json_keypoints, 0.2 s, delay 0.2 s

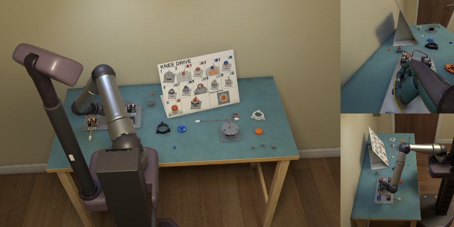R 613 184 41, 66 -3 -75, -5 -100 0, 0, tips 18 35 106, 19 54 108, 7 45 63, -10 42 56, -22 42 51. Base. Camera -791 -227 1429, 69 4 -72, -1 -100 -7
{"arm": {"points": [533.7, 187.7, 130.3, 613.9, 193.7, 40.7, 613.0, 173.7, 40.8], "thumb": [17.7, 35.3, 106.0], "index": [19.0, 53.9, 108.2], "middle": [6.9, 44.9, 62.6], "ring": [-10.3, 42.5, 56.1], "little": [-21.9, 41.9, 51.1]}, "base": [0.0, 0.0, 0.000]}

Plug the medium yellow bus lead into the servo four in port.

{"arm": {"points": [533.3, 188.8, 125.5, 612.8, 195.0, 35.3, 611.9, 174.7, 35.4], "thumb": [20.2, 55.3, 94.0], "index": [23.0, 34.9, 95.2], "ring": [-10.5, 42.7, 55.8], "little": [-21.3, 41.1, 50.8]}, "base": [-0.1, 0.0, 0.000]}
